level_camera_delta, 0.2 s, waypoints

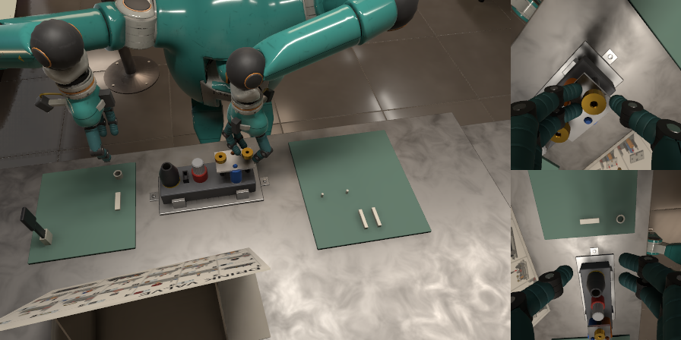R -292 615 493, 1 100 0, -14 0 99, 48, tips 0 -33 146, 12 32 146, -12 32 147. L -11 694 532, 0 100 0, 78 0 -62, 28, tips 0 23 145, 12 -22 147, -12 -22 147. Base. Camera 821, 1 82 57, 100 -1 0

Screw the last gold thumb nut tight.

R500500500500500500501t500500500i500499500m500500500 L501500501500451500499t500500500i500500500m500500500 B500500500
